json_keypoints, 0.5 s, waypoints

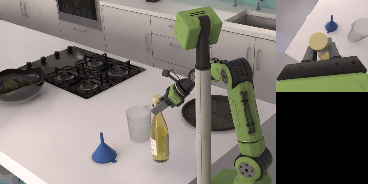R 2 436 301, -43 63 -64, 82 57 0, 33. Camera -1098 -616 1150, 62 64 -45, 69 -72 -8
{"arm": {"points": [54.5, 359.7, 377.3, -19.6, 420.8, 300.6, 24.3, 450.9, 300.6]}}

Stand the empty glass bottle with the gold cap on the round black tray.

{"arm": {"points": [201.5, 346.3, 379.9, 180.7, 436.7, 303.1, 200.5, 439.1, 303.1]}}
